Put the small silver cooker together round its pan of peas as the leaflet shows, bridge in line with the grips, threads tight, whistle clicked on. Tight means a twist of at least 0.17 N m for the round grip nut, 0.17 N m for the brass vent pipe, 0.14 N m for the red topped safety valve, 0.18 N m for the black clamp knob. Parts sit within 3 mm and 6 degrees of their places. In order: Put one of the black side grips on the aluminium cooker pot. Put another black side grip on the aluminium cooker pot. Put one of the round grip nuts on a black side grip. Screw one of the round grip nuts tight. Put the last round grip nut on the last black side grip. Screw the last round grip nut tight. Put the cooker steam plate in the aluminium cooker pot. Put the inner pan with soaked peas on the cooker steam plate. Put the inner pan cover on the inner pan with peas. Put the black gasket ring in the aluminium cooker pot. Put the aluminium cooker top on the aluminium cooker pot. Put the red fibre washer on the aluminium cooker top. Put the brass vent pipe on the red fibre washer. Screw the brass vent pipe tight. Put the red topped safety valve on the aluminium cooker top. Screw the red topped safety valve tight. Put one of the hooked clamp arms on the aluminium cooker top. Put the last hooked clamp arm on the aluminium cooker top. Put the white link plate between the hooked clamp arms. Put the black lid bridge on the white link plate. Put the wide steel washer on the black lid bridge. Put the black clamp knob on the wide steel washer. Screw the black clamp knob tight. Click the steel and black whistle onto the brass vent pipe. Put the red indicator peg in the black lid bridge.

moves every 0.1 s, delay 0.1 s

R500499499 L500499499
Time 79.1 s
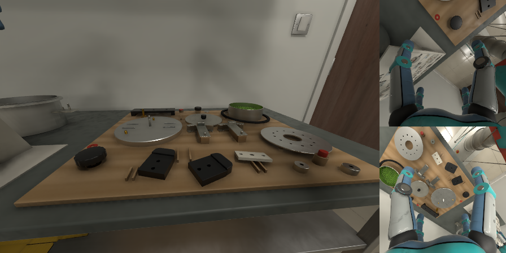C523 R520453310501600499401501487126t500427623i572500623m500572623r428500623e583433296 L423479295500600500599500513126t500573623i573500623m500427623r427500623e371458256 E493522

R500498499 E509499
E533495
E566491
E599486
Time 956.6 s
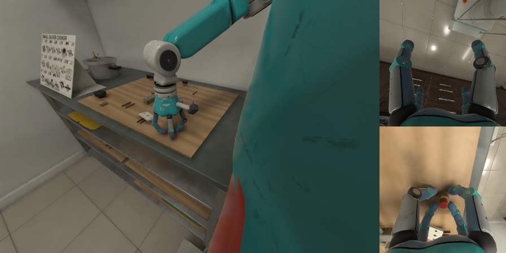C538 R479570335501600499402501479033t500477623i523500623m500523623r477500623e537483365 L409538195500600499587501550126t500573623i573500623m500427623r427500623e402469125 E440538

Rt500505500i495500500r505500500
Rt500505500i495500500m500495500r505500500
Rt500505500i497500500m500495500r505500500
Rt500506500i500500499m500495500r505500500
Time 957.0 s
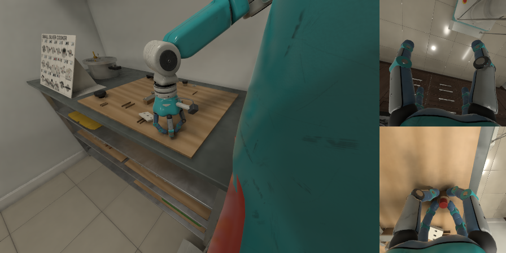C538 R479570334501600499402501479023t500482623i519500624m500518623r481500623e537483365 L409538195500600499587501550126t500573623i573500623m500427623r427500623e402469125 E440538

Rt500500499i500500499m500495500r505500500
Rm500500499r505500500
Rt500504499i498500500m500497499r501500500
Rt500509497i492500497m500492496r506500497
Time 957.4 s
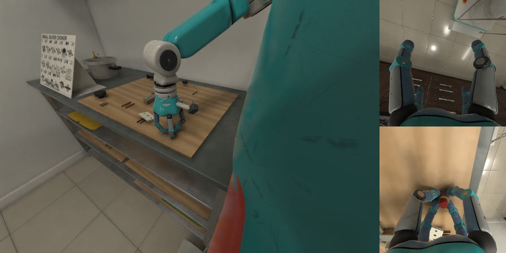C538 R479570335501600499402501479019t500483624i519500623m500515624r486500624e537483365 L409538195500600499587501550126t500573623i573500623m500427623r427500623e401469125 E440538

Rt500512496i487500494m500487494r511500494
Rt500513494i484500492m500484492r515500492
Rr514500492
Rt500509496i489500495m500489495r509500495
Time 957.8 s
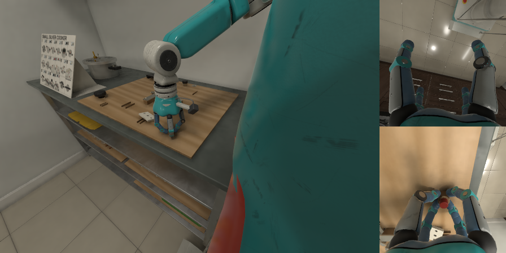C538 R479570335501600500402501479016t500486624i518500623m500514623r487500623e537483365 L409538195500600499587501550126t500573623i573500623m500427623r427500623e401469125 E440538

hold
hold
hold
hold
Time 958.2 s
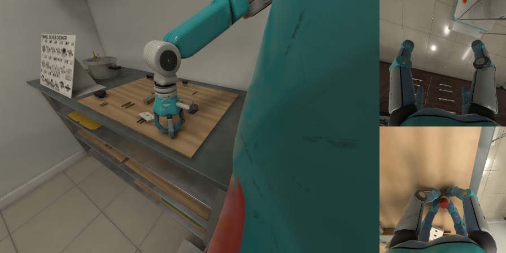C538 R479570335501600500402501479016t500485624i518500623m500514623r487500623e537483365 L409538195500600499587501550126t500573623i573500623m500427623r427500623e401469125 E440538

hold
Rt500511495i487500494m501487493r511500494
R500497499t500512494i485500493m501485492r512500493
R501494499m501485492r513500493
